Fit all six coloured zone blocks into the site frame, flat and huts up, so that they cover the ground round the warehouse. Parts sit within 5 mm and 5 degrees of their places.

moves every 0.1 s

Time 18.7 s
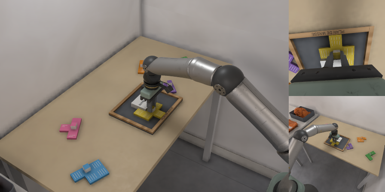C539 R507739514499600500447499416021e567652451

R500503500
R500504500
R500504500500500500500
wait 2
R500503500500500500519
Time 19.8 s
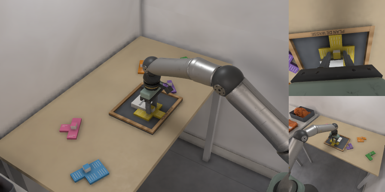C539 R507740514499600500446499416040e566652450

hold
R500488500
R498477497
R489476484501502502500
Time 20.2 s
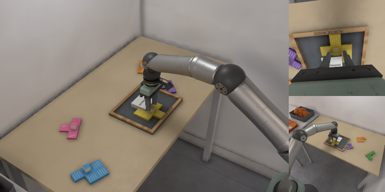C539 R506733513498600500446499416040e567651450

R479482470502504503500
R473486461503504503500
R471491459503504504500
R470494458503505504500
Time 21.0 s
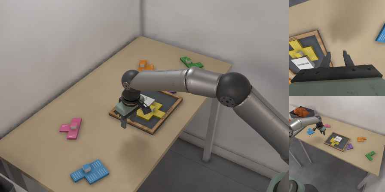C539 R482727477487599511434500425040e564642426

R471499457504506505500
R470499458504506505500
R470501458504505504500
R470503457504505504500e487511469
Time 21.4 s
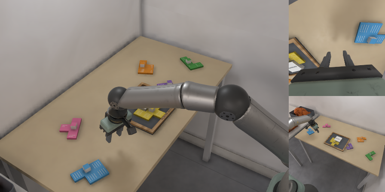C539 R469727457482597518428500431040e560644414

R471503457504505504500
R470504457504505504500
R469505459504505503500
R471507463504505503500
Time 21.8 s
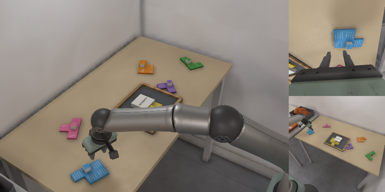C539 R456729439479594526422500437040e554651401

R475508468503504503500
R482508479502503502500
R490507490
R496504497
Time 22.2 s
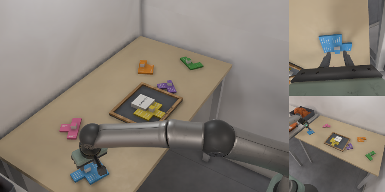C539 R449732431478593529420500440040e549659396

hold
hold
hold
R498508503
R497516506
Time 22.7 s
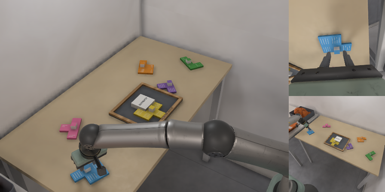C539 R449733431477593529420499440040e549660396

R497517507
R498512505
R498508503
R498504502
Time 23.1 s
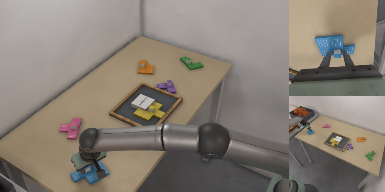C539 R448739433478593529420499440040e547664398

R499501501
hold
hold
hold
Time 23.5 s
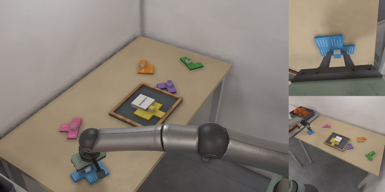C539 R447740434478593529420499440040e547664398

R500500500501500500460
hold
hold
hold
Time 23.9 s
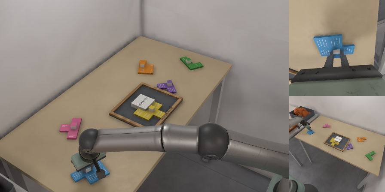C539 R447740434477593530420500440021e547664398

R500488500
R500467500
R500463500
R500482500
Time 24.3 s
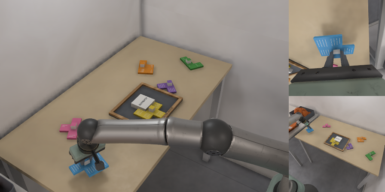C539 R447728434477593530420500440021e548661398

R499497500500500500500
R500500500
hold
B500497500
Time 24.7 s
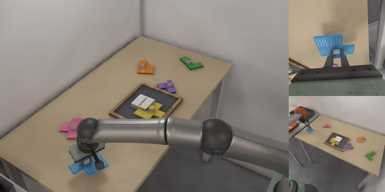C539 R447728434477593530420500440021e548661399

B500489500
B500478500
B500466500
B501456500
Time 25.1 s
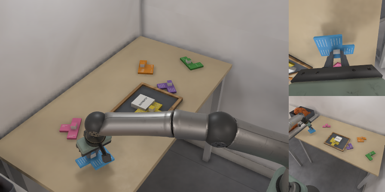C539 R453728443477593530420500440021e553661406

B501448500
B500442500
B500437500
B501436500
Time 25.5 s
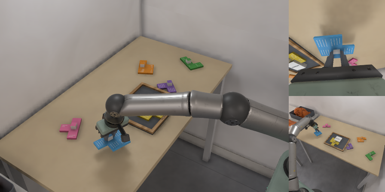C539 R468728466477593530420500440021e567661427

B501437500
B500439500
B500443500
B501450500
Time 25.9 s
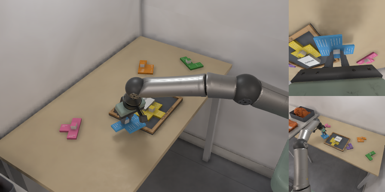C539 R482728488477593529420499440021e581661450

B501460500
B500470500
B500480500
hold
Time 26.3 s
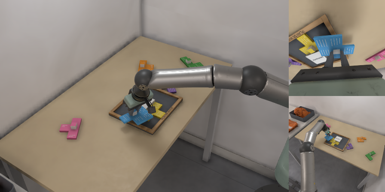C539 R488728498477593529420499440021e589661463

hold
hold
hold
hold
hold
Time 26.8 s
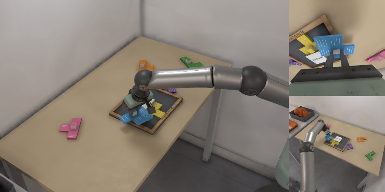C539 R488728498477593530420500440021e589661463

R502493518500496500500
R504487537500492500500
R507488549500490500500
R507492551500489500500
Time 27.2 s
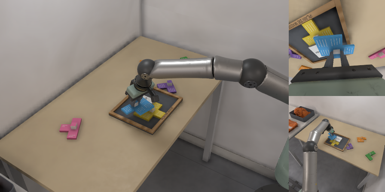C539 R489724511475593527427500432021e590657471

R506495553500489500500
R505498555500489500500
R505503554500490500500
R505507551500490500500
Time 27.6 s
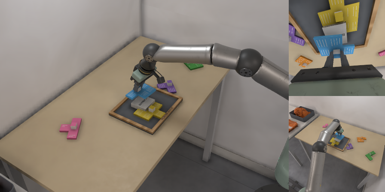C539 R491724535471593523439500421021e591658487

R504513541500491500500
R503518530500494500500
R501520515500497500500
R500518505
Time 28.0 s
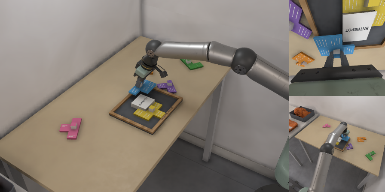C539 R492731548469593519447500415021e591664497

R500511500
hold
hold
hold
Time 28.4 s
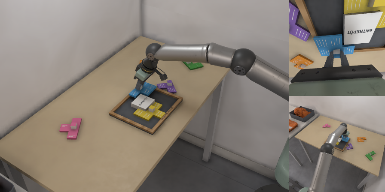C539 R492734548469593519447500415021e591665497

hold
R500500498
R501502496
R501502495500499500500
R501501496
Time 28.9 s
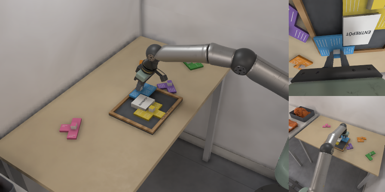C539 R493735547469593519447500415021e591664496

R500501497
R500503499
R500505499
R500505499
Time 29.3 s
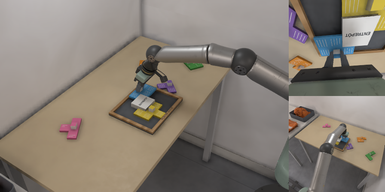C539 R492736547469593519447500415021e591664496

R500504500500500500500
R500503500
R500503501
R500503500
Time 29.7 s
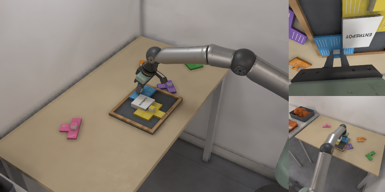C539 R492737547469593519447500415021e591664496

R500503500
R500503500
R500503500
hold
hold
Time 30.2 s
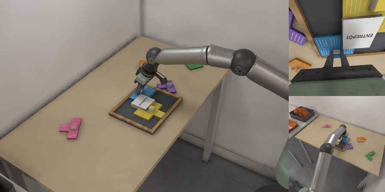C539 R492738547468593519447500415021e591665496

R500502500500500500519
R500500500
hold
hold
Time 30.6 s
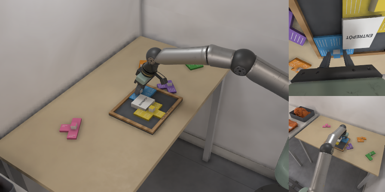C539 R492738547468593519447500415040e591664496

hold
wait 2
R500489501
R503479502499502499500
R517478507497510496500
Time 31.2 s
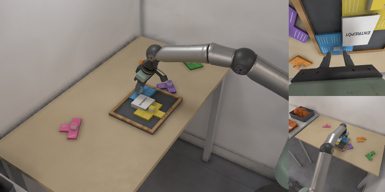C539 R493733547469593519446499416040e591663496

R531486514495518493500
R540491518493524492500
R544496519491527492500
R545500520489527492500
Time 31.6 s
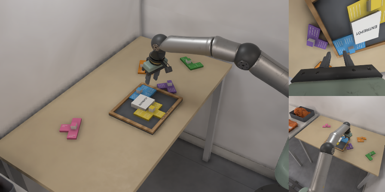C539 R509729555486598517421499438040e594659498

R544502519489527493500
R541505518489526495500
R535507514490523496500
R523508510493514497500
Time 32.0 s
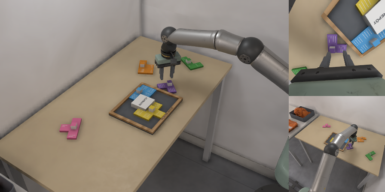C539 R527731562498600504404499473040e598657505

R511507505497506499500
R504505502499502500500
hold
hold
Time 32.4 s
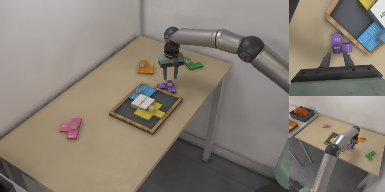C539 R530733564499600501402499479040e599657506

hold
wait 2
R499509499
R499517499
R500518499
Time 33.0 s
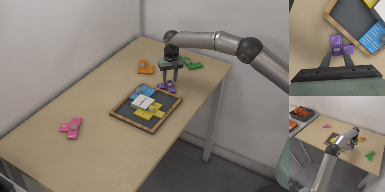C539 R530738564499600501402499479040e598658506

R500512500
R500508499
R500505500
hold
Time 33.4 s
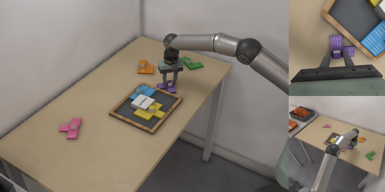C539 R530741563499600501402499478040e597659507

hold
hold
R500500500500500500460
hold
hold
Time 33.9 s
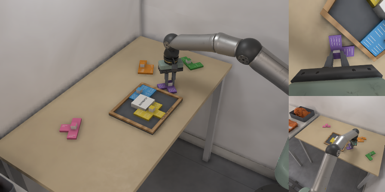C539 R530741563499600501402499478021e597659507

hold
R500490500
R500472500
R500469500
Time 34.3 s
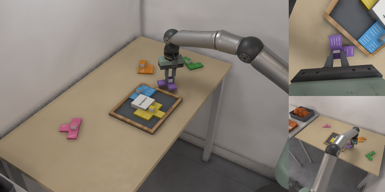C539 R530733563499600501402499478021e598658506

R500485500
R499498500
hold
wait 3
R500500499
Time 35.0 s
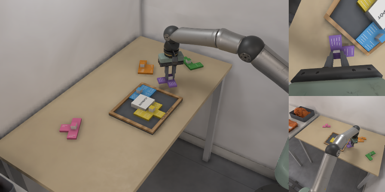C539 R530731563499600501402499478021e599657506

hold
hold
hold
R494494493500490500500
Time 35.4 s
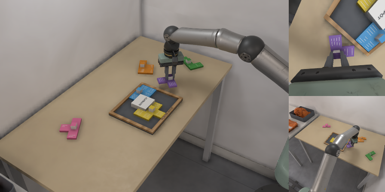C539 R530731563499600501403499477021e599657506

R487488485500478500500
R483487478500472500500
R481492475500471500500
R479497473500471500500
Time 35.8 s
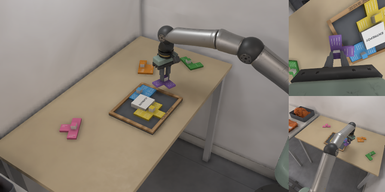C539 R522727553499600500421499439021e598657504

R479502474500472500500
R484509480500476500500
R490514487500482500500
R495517493500490500500
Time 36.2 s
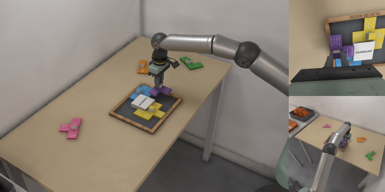C539 R516731545499600500445500416021e595660501

R499517498
R500511500
hold
hold
R500500500
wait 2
R500501500
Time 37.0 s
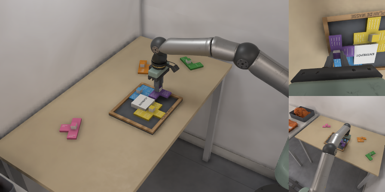C539 R515735545499600500446500416021e594661501

R499502499
R499503499
R499504500
R500504500
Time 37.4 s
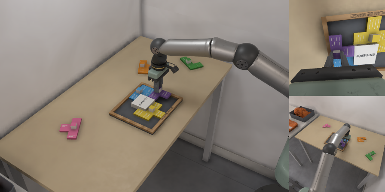C539 R515736544499600500446500416021e594662501

R500503500
R500503500
R500504500
R499504501
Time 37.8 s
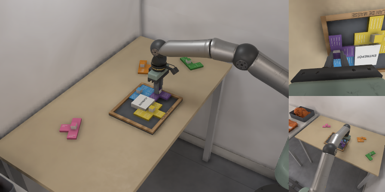C539 R515738544499600500446500416021e594662501

R499503501
R499504501
R499504501
R500504500
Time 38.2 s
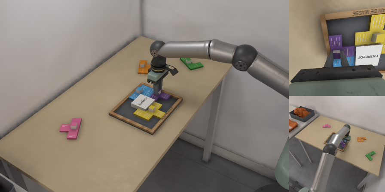C539 R515739545499600500446499416021e593664502

R500504500
hold
hold
R500503500500500500519
R500502500
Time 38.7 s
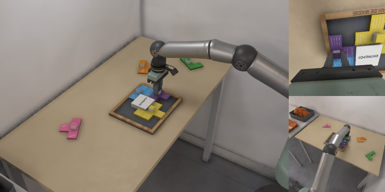C539 R515740545499600500446499416038e593664502

hold
R500499500
hold
hold
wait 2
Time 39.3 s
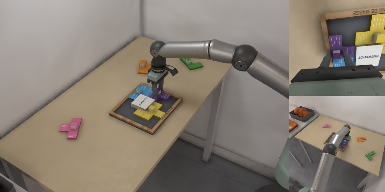C539 R515740545499600500446499416040e593664502

R500487500
R502476503500501500500
R511476516501504501500
R521483530502507502500
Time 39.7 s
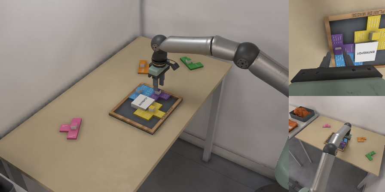C539 R517732548498600501444500417040e595660503

R527488539502509503500
R529492542502510503500
R530495543502511502500
R530496543503511502500
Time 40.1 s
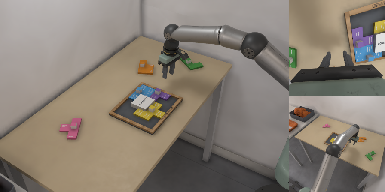C539 R529728566495600504432499427040e602654509

R529498543503511503500
R530499544503512503500
R530500544503512502500
R529501544503511502500
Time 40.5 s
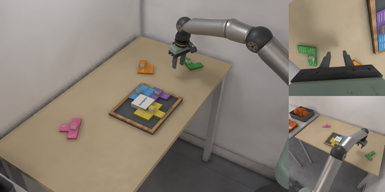C539 R542728586492599510420499440040e608652516

R529503544504511502500
R529504542504511502500
R526505539503510502500
R523507535503509501500
